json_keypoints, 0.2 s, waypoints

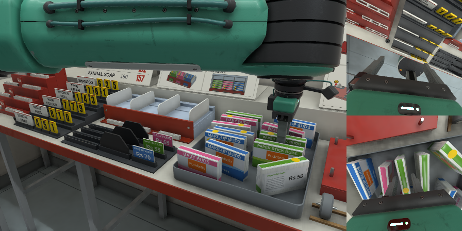R 484 -687 896, 1 1 -100, -97 22 -1, 38. L 557 248 1102, 0 0 -100, 0 -100 0, 110. Base. Camera -194 -627 1226, 87 32 -38, 33 -94 -5
{"right": {"points": [482.1, -687.7, 1016.2, 511.8, -693.4, 896.6, 455.6, -680.4, 895.9]}, "left": {"points": [557.3, 247.8, 1222.0, 557.1, 182.9, 1101.9, 557.1, 312.9, 1102.1]}, "base": [0.0, 0.0, 0.000]}

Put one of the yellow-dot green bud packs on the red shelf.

{"right": {"points": [481.9, -686.8, 1015.7, 500.5, -690.8, 895.9, 466.7, -683.0, 895.4]}, "base": [0.0, 0.1, 0.000]}
